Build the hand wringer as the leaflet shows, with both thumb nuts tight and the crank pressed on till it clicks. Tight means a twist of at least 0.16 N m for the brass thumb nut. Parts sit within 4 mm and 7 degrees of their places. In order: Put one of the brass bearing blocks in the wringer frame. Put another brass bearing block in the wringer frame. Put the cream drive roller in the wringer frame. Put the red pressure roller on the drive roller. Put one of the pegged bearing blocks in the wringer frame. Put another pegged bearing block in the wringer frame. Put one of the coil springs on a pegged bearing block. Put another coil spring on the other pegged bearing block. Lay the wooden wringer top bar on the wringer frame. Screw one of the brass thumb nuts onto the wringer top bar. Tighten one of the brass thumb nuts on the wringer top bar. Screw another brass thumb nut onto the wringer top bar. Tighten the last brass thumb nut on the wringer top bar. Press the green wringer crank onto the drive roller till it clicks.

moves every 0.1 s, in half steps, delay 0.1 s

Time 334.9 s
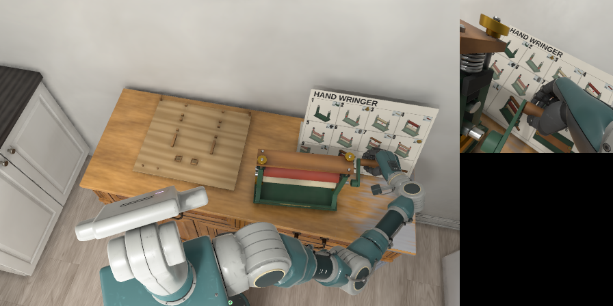C561 R614780396474586544504456590019t516530624i522564625m504563625r488562622l472561609e569739297

R489502501502498507500
R491500501
R490498499
R490496499
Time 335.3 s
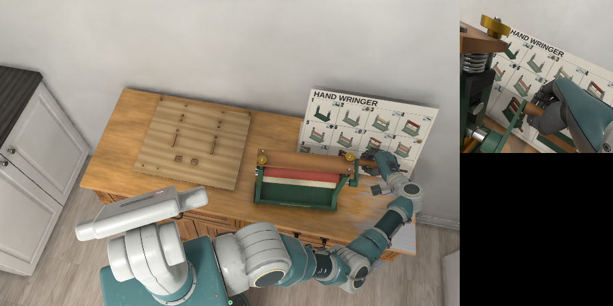C561 R612781396471585544504455589019t516530624i522564625m504563625r488562622l472561609e569740298

hold
R494496498t502535484
hold
R496500499
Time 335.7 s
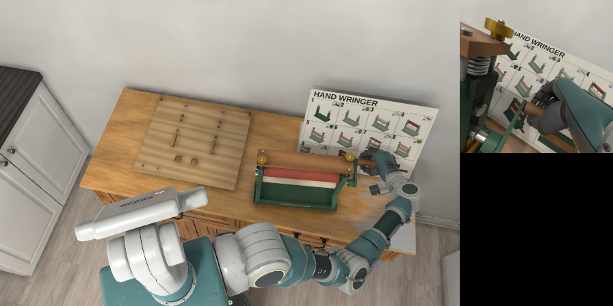C561 R611781396471585544504455589019t516530624i522564625m504563625r488562622l472561609e568740298

R496502499
R494498498
R494494498
R492494500
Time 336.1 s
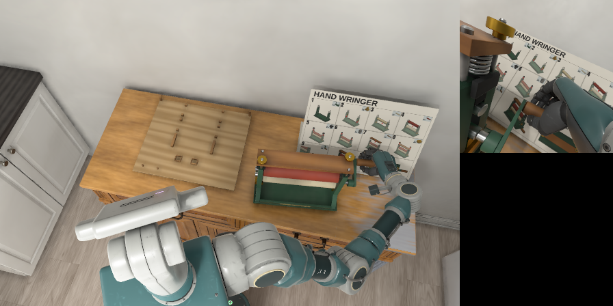C561 R611781396471585544504455589019t516530624i522564625m504563625r488562622l472561609e568740297

R490496499
hold
hold
hold
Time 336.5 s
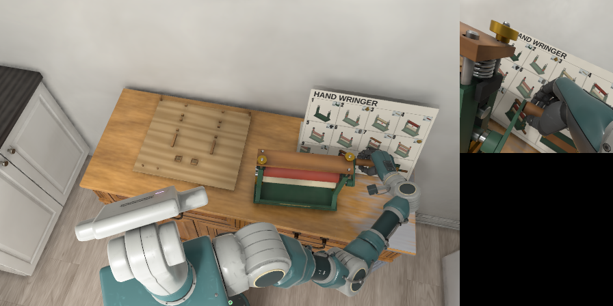C561 R610781397471585544504455589019t516530624i522564625m504563625r488562622l472561609e567741297

hold
hold
R498500499
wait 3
R494498498
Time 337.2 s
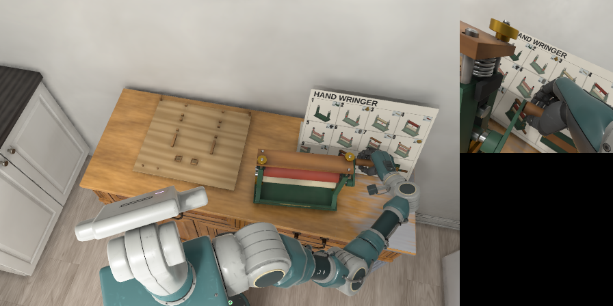C561 R610781397471585544504455589019t516530624i522564625m504563625r488562622l472561609e567741297

R492498500
R488498498
R488496498
R485498500
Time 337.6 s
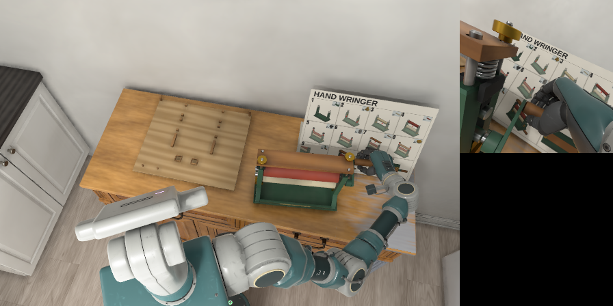C561 R608781397471585544504455589019t516530624i522564625m504563625r488562622l472561609e567742296

R487498500
R487498500
R488498498t503535484i498480492r500493497l501498500
R488498498
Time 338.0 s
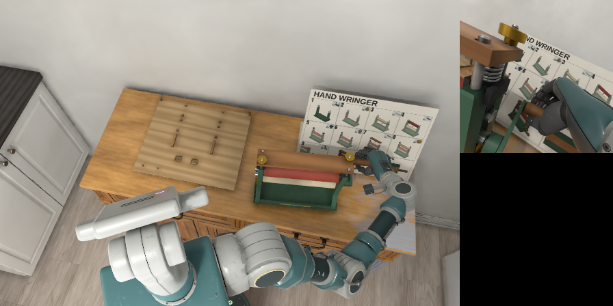C561 R607781397471585544504455589019t515530624i521564625m504563625r488562622l472561609e566742295

hold
hold
R496498499
R498498499
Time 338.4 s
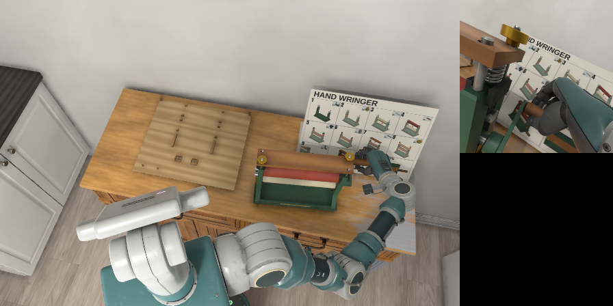C561 R607781397471585544504455589019t515530624i520564625m504563625r487562621l472560610e566742295

R501498498
R503498499r501494498l501500500
R504498499
R506498500
